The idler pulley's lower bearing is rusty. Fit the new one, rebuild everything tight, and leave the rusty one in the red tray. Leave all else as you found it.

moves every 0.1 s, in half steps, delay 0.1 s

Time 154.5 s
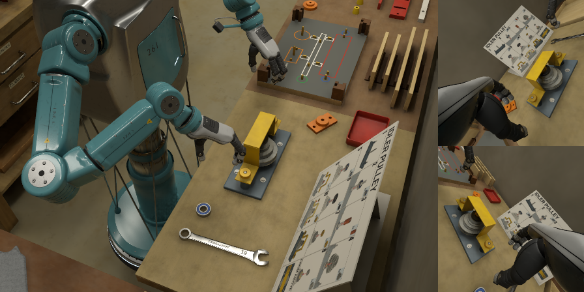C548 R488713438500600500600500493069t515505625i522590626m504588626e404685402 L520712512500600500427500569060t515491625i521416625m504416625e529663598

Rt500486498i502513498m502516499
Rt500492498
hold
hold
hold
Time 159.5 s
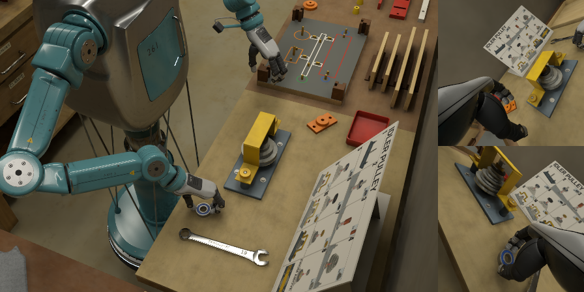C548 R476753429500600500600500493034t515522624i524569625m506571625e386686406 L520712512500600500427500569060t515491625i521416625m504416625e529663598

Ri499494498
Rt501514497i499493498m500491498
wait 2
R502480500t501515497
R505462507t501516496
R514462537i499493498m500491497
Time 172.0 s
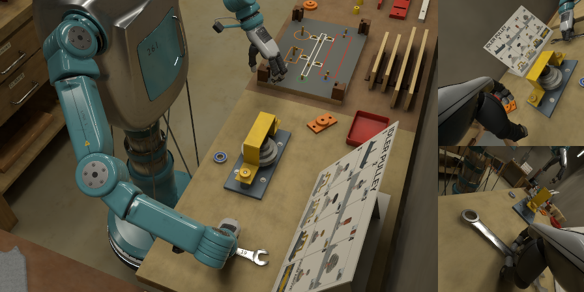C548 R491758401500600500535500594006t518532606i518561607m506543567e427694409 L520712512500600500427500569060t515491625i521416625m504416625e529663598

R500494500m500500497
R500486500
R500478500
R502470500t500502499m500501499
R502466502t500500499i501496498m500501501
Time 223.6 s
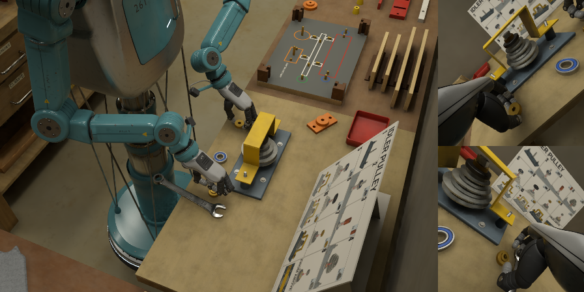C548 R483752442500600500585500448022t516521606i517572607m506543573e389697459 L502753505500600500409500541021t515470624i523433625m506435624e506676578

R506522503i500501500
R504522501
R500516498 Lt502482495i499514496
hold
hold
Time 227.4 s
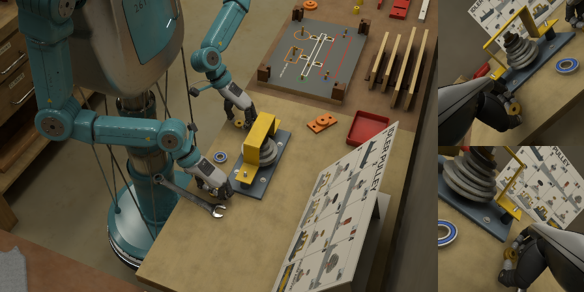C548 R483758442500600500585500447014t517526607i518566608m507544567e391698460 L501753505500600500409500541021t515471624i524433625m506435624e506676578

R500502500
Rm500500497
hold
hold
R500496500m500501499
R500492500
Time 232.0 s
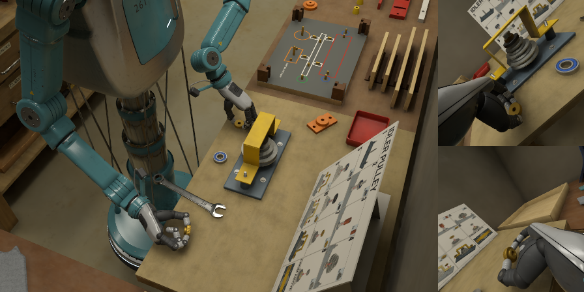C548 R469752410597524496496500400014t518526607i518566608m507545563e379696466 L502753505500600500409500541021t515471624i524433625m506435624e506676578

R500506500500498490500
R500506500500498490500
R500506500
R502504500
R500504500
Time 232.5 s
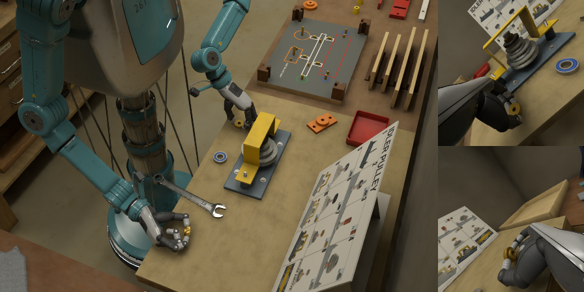C548 R469753410598519497497500400014t518526607i518566608m507545563e381696463 L502753505500600500409500541021t515471624i524433625m506435624e506676578

R500504500
R500504500
Lt502481494i498514496m500505499
R500504500
hold
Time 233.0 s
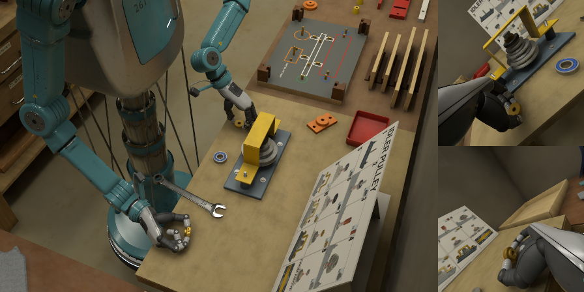C548 R469753410598519497497500400014t518526607i518566608m506545563e382696463 L502753505500600500409500541021t515471624i524433625m506435625e506676578

R500500500
hold
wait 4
Rt500502499i501496499
Rt500501500i500499500
Rt500499500i500501500
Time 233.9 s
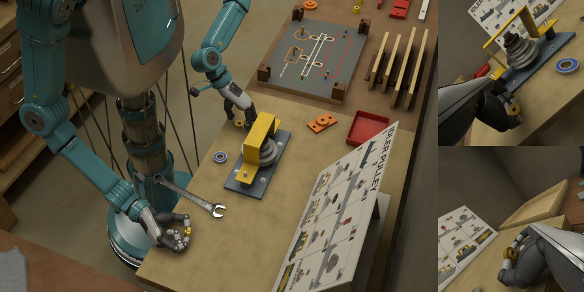C548 R469754410598519497497500400014t518526607i518566608m506544563e382696463 L502753505500600500409500541021t515471624i524433625m506435625e506676578

Rt500498500
Rt500497499i500502499
Rt500497500i500502500
Rt499496500i499505500m500500502
Ri499504500m500500505
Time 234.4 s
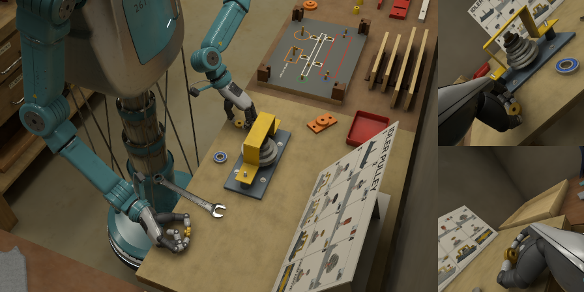C548 R469753410598519497497500400019t518523606i518569608m506544563e382696463 L502753505500600500409500541021t515471624i524433625m506435625e506676578

Rt499499500m500499506
Rm500500510
Rm500501508
Rm500502508
Rm500501507
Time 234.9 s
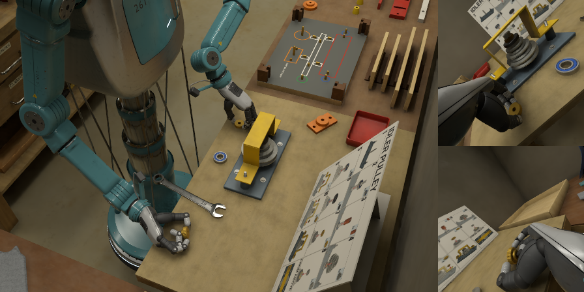C548 R469753410598519497497500400022t517521607i517573608m506544573e382696463 L502753505500600500409500541021t515471624i524433625m506435625e506676578

hold
hold
Rm500500502
hold
hold
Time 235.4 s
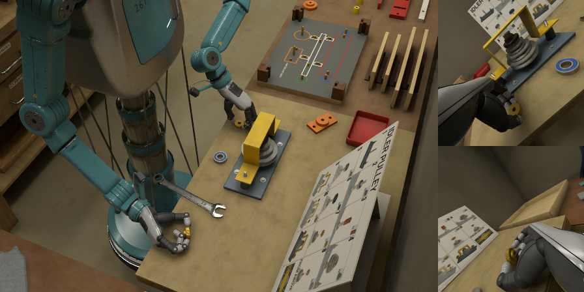C548 R469753410598519497497500400023t517521607i517573608m506544580e382696463 L502753505500600500409500541021t515471624i524433625m506435625e506676578

R500490500t500498500i500502500m499500500
R498478500m500500499
R498470500499498504500m500500495
R498468500500496512500
R498470498498492534500m500500496
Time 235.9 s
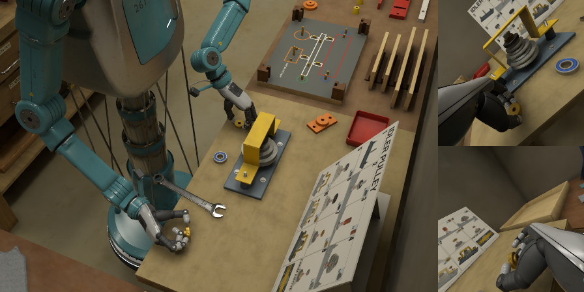C548 R469750410598521498498500400025t517519607i517574608m506544578e378695465 L502753505500600500409500541021t515471624i524433625m506435625e506676578

R498470498496488554500
R498470498494484566500
R498472500493482570500e537510564
R498476500495482570500e540512526
R498482498497484573500e526510480
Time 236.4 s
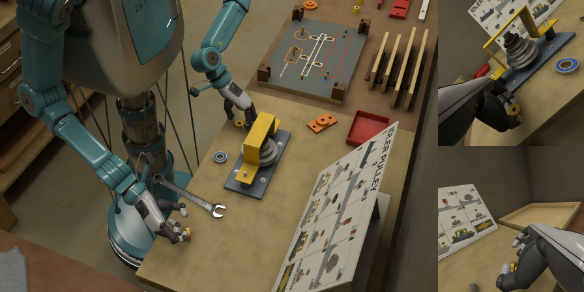C548 R468743410577563506510497401025t517519607i517575608m506544575e378695479 L502753506500600500409500541021t515471624i524433625m506435625e506676578

R503490496493490572500e526510448
R509496497491496572500e531510428
R510500500489498571500e544508414
R510500500487500573500e563504420
R510504502487500573500e584502438
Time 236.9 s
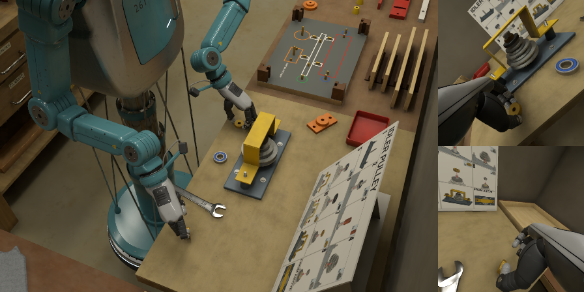C548 R467742409523597505519501402025t517519607i517575608m506544575e386698466 L501753505500600500409500541021t515471624i524433625m506435625e506676578

R512508502488500569500e592500452
R512508502490500557500e579496466 Lm500506497
R508504501493500541500e558492472
R504502503498500522500e530494481
hold
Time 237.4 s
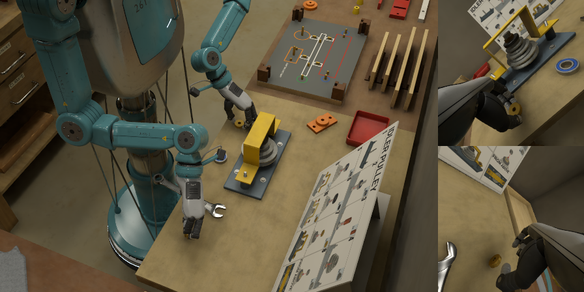C548 R468743409469595494518500402025t517519607i517575608m506544575e406697454 L502753505500600500409500541021t515471624i524433625m506435624e506676578

hold
hold
hold
Rt500498504i499503505
Rt501491513i498513514
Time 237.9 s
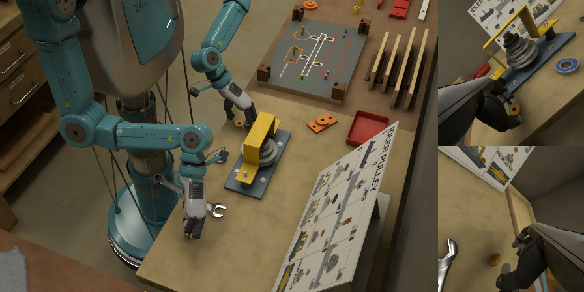C548 R468743409466594494518500402025t517519607i517575608m506544575e408697453 L502753505500600500409500541021t515471624i524433625m506435624e506676578

Rt502480516i498524515
Rt500474511i500525508
Rt499479504i501515502
Rt498488500i501506500
Rt498495499
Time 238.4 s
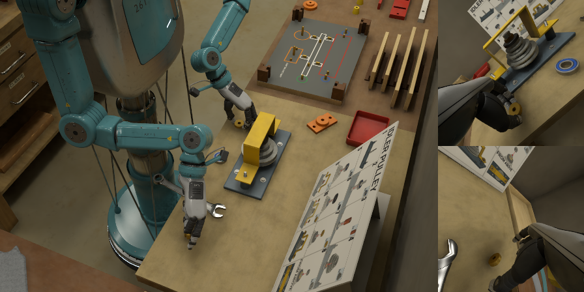C548 R467743409466594494518500402067t517492624i515604624m506544575e408697453 L502753505500600500409500541021t515471624i524433625m506435624e506676578

hold
R500502500t499507501i500498501
R500508500t499512502i500492502
R498512500t500516501i500489501
R498516500500502500500t500513500i500488500
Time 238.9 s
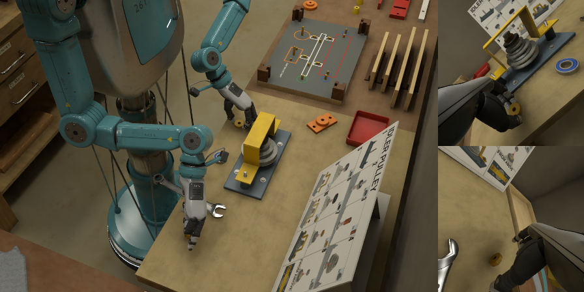C548 R467744409466594494518500402060t515497625i515600625m506544575e408697453 L502753505500600500409500541021t515471624i524433625m506435624e506676578

R500516500t500510500i500489500
R500516502498502500500t500511500i500488500
R500516502i500487500
R500518502i500489500
R500518502t500503500i500495500
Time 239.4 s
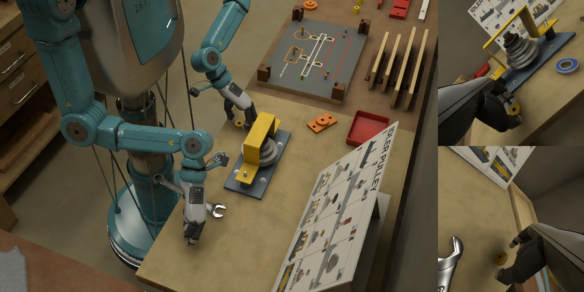C548 R467749409466594494517500401033t515514625i515580625m506544575e408697454 L502753505500600500409500541021t515471624i524433625m506435624e506676578

R500516502t500502500i500497500
R500514500t500503500
R500510500t500501500i500497500
Rt500505499i500493499m500500498
Rt500501500i499500500m501500500
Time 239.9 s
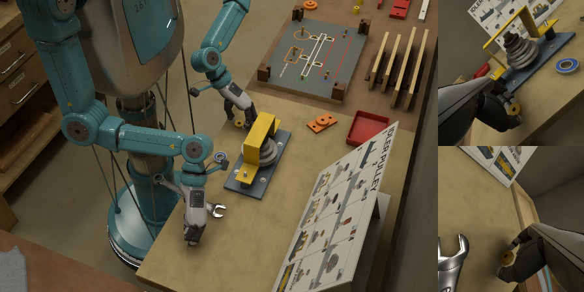C548 R467752410466594494517500401027t515517625i515575625m506544574e408698455 L502753505500600500409500541021t515471624i524433625m506435624e506676578

Ri500502500
Rm500500501
hold
hold
R502496500
R504494501
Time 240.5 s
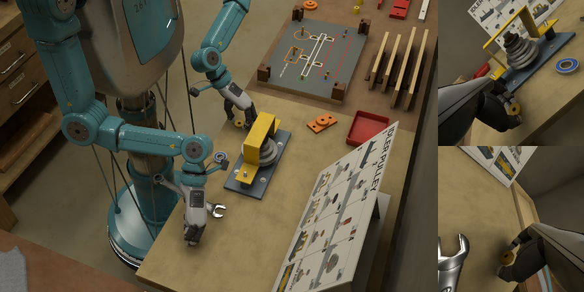C548 R467752410466594494517500401027t515518625i515575625m506544574e408698455 L502753505500600500409500541021t515471624i524433625m506435624e506676578

hold
hold
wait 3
Rt500506500i500496500
hold
Rt500506500i500496500
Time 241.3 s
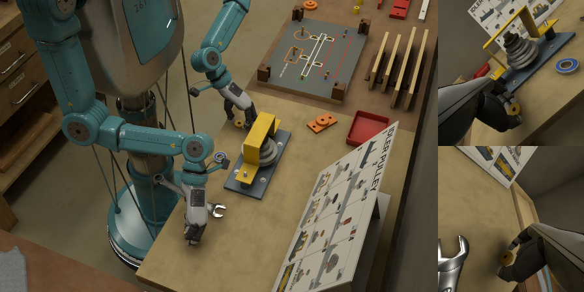C548 R468752410466594494517500401025t515519625i515574625m506544574e409698455 L502753505500600500409500541021t515471624i524433625m506435624e506676578

Rt500505500i500496500
Rt500505500i500496500
Rt500505500i500496500
Rt500505500i500496500
Rt500502499i500498499
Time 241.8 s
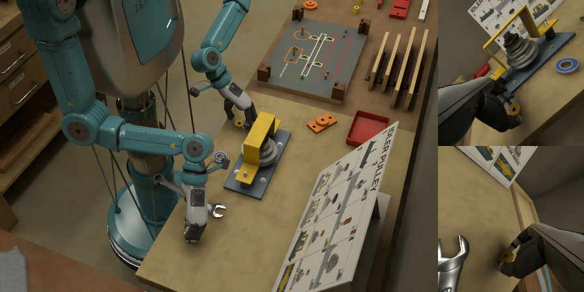C548 R468751410466594494517500401015t515527625i516569625m506544574e409698455 L502753505500600500409500541021t515471624i524433625m506435624e506676578

Rt500506498i500494499m500500498
Rt501511497i501490498m500500497
Rt501512497i501489497m500500497
Rt501512497i502488497m500500497
Rm500500497
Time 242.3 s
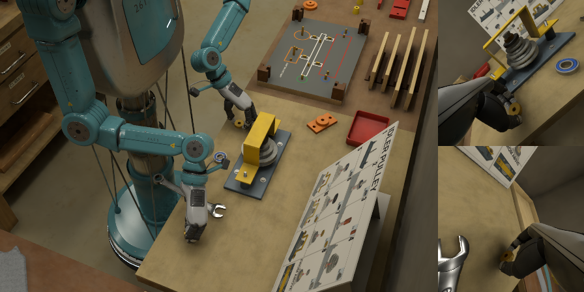C548 R468752410466594494517500401013t515528624i515567625m506544572e409698455 L502753505500600500409500541021t515471624i524433625m506435624e506676578

Ri501489497m500500497
Rm500500497
R500494500
R502486500m500500497
R500484500502500488500
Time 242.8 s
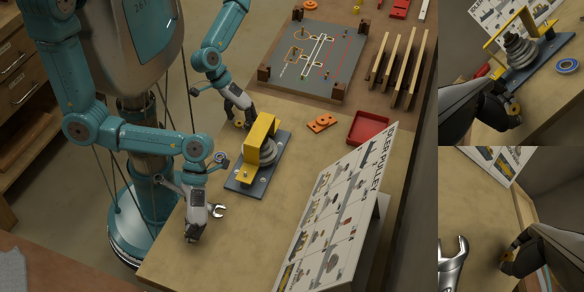C548 R468751410466594494517500401013t515528624i515567625m506544567e409698455 L502753505500600500409500541021t515471624i524433625m506435624e506676578

R498488500505500470500m500500497
R494492499508500457500
R492494499509500449500
R492496499510500445500t500512497m500501499
R492496499510498443500
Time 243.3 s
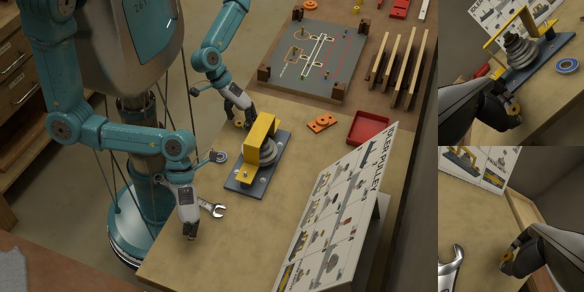C548 R468749410494600499517500401013t515528624i515567625m506544564e396698457 L502753505500600500409500541021t515471624i524433625m506435624e506676578

R492498499508498443500
R492502499508500443500e426482515
R494506497510500443500
R494508497510500443500
R494510497510500443500
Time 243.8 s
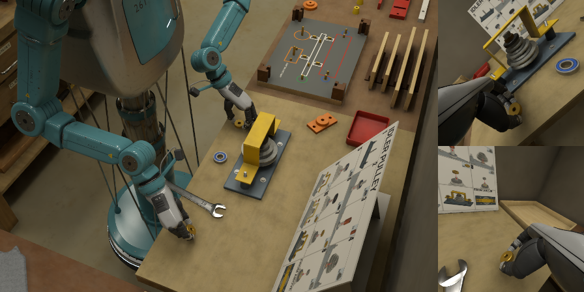C548 R468748410544589508518500402013t515528624i515567625m506545563e377694461 L502753505500600500409500541021t515471624i524433625m506435624e506676578

R494514499510500443500
R496514497508500443500
R496514497508500443500
R498512498509500451500
R500510500507500463500
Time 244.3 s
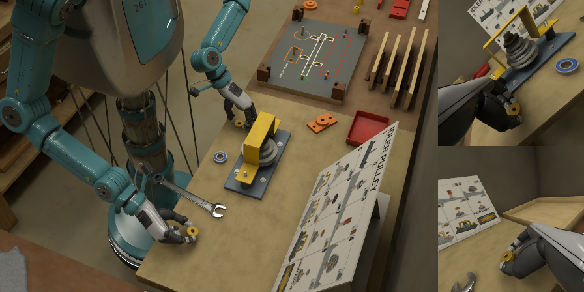C548 R469750409582555515518500402013t514528624i515567625m506545563e371692461 L502753505500600500409500541021t515471624i524433625m506435624e506676578

R500506500504500476500
hold
R500500500500500498500
hold
hold
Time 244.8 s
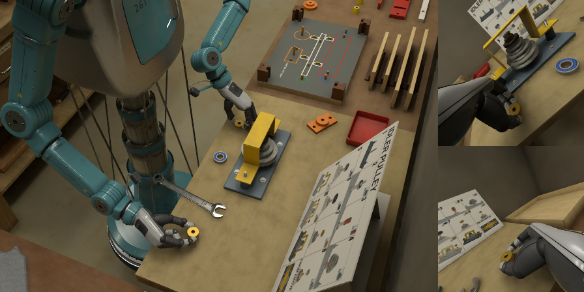C548 R469751409591537517518501402013t514528624i515567625m506545563e373692458 L502753505500600500409500541021t515471624i524433625m506435624e506676578

hold
R502504502 Lt504480494m500505499
R502510502
R502512502
R500512502
hold
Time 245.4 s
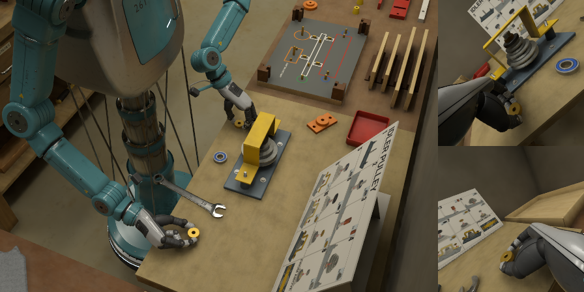C548 R469753410591538517518500402013t514528624i515567625m506545563e375693458 L502753505500600500409500541021t515471624i524433625m506435625e506676578

hold
R500502500
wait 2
Rt501506499i501494499
Rt499500500i500500501
Rt500499500i500501500
Rt500498500i500501500 Lt502481494m500505498
Rt500498500i500502499
Rt500497500i500503500
Rt500492500i500507500m500499504
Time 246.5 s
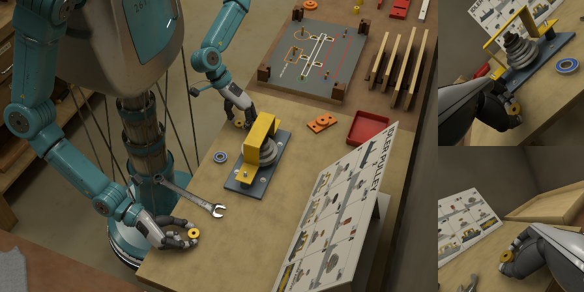C548 R469754410591538517518501402017t515525625i515570625m506545563e375693458 L502753505500600500409500541021t515471624i524433625m506435625e506676578

Ri500505500m500498507
Rm500498507
Rm500500506
Rm500501505
hold
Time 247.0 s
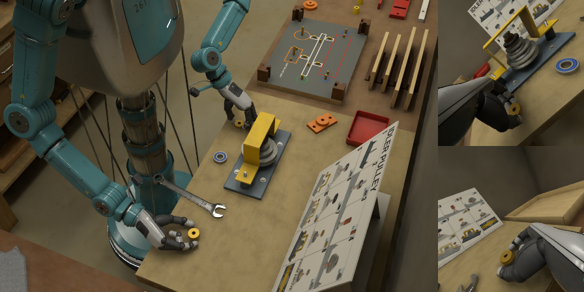C548 R469754410591538517518500402026t515518625i515575625m506543572e375693458 L502753505500600500409500541021t515471624i524433625m506435625e506676578

hold
hold
R498486500
R498472500
R497462504497496506500
R499460506492488513500
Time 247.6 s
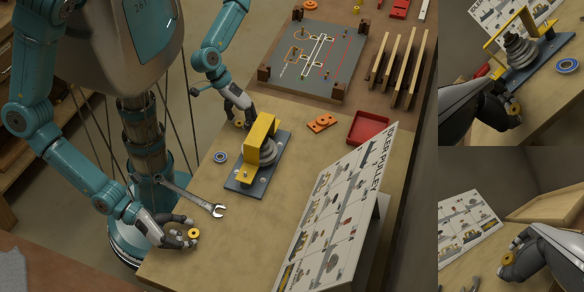C548 R469751410591538517518501402027t515518625i515575625m506544574e373692458 L502753505500600500409500541021t515471624i524433625m506435625e506676578

R500460510485476526500
R499460514479466539500
R498458520476460544500
R500458522475458546500
R502460525475458546500
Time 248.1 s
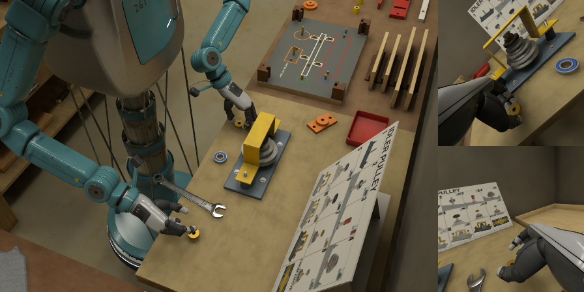C548 R468741413572563528541494409027t515518625i515575625m506544574e362682446 L502753505500600500409500541021t515471624i524433625m506435625e506676578

R500462524478458545500e514410379
R498466522481464539500e525416393
R497472518484472532500
R498484510491484519500
hold
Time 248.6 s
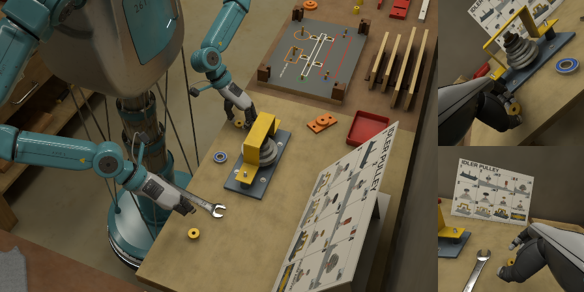C548 R466733420533589531570499429027t515518625i515575625m506544574e365662420 L502753505500600500409500541021t515471624i524433625m506435625e506676578

R500500500
hold
hold
Rt500497500i501505501m499500504
Rt500488501i503515502m499505523
Rt500478500i505522500m499523542
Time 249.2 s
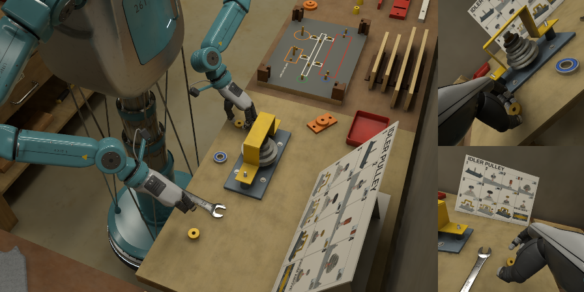C548 R465732420530591530572500431030t515516625i515579626m506543577e366661418 L502753505500600500409500541021t515471624i524433625m506435625e506676578

Rt501475499i506520499m499554544
Rt501481497i506516497m500554526
Rm502538507
Rt500496499i502504499m502517500
hold
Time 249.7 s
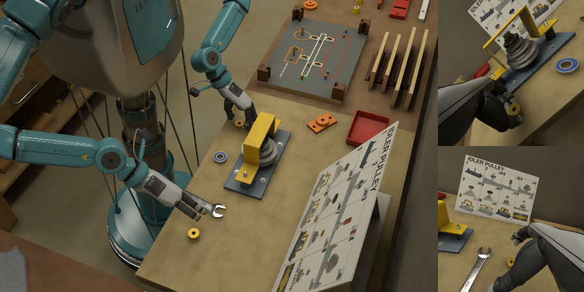C548 R466732420530591530572500431096t515488623i523605624m505602625e366661418 L502753505500600500409500541021t515471624i524433625m506435625e506676578

hold
hold
R495502505513506504500t500507502i500497501m500497500 Lt502485496i499510497m500504498
R488504512529512509500t500512501i500492501m500492499 Lt500495499i500503499m500501499
R481506517544520516500t500512501i500489501m500489500 Lt500501500i500499500m500499500
